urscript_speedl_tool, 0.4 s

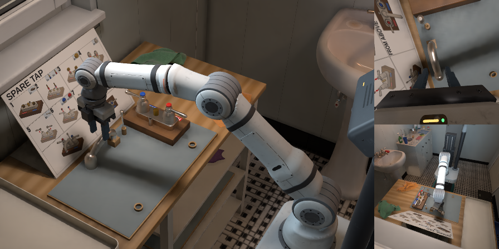R -250 1103 1171, 1 100 1, 78 0 -63, 43. Base. Camera 1215, 1 67 74, 100 -1 0

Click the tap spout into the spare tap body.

speedl(in_tool([-0.053, 0.000, 0.018, 0.00, -0.02, -0.26]), a=5)
rq_move(155)
set_base([0.000, 0.000, 0.000])
